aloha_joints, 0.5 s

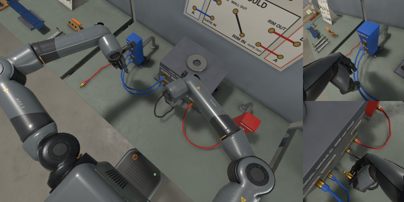R joints 87 27 -83 75 -92 69 -19, 544 140 143, 16 70 -69, 3 -71 -71, 11, tips 17 33 123, 25 63 124, 6 60 124, -14 43 56. L joints 66 101 -72 103 -95 75 -83, 499 391 189, -1 -36 -93, -27 -90 35, 31, tips 17 -23 124, 26 -70 125, 6 -71 125, -13 -41 67. Torso joints 715. Base. Camera 250 6 871, 27 21 -94, 62 -78 0
[1.151, 1.766, -1.257, 1.804, -1.650, 1.316, -1.457, 0.32, 0.017, -0.023, 0.124, 0.026, -0.070, 0.125, 0.006, -0.071, 0.125, -0.013, -0.041, 0.067, 1.524, 0.466, -1.453, 1.312, -1.599, 1.206, -0.335, 0.12, 0.017, 0.033, 0.123, 0.025, 0.063, 0.124, 0.006, 0.060, 0.124, -0.014, 0.043, 0.056, 0.715, 0.000, 0.000, 0.000]

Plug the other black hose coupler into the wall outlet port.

[1.152, 1.766, -1.256, 1.805, -1.651, 1.317, -1.456, 0.32, 0.017, -0.022, 0.124, 0.026, -0.071, 0.125, 0.006, -0.071, 0.125, -0.013, -0.041, 0.067, 1.514, 0.429, -1.438, 1.165, -1.575, 1.200, -0.468, 0.00, 0.020, 0.058, 0.113, 0.024, 0.049, 0.119, 0.006, 0.048, 0.118, -0.013, 0.043, 0.056, 0.715, 0.000, 0.000, 0.000]
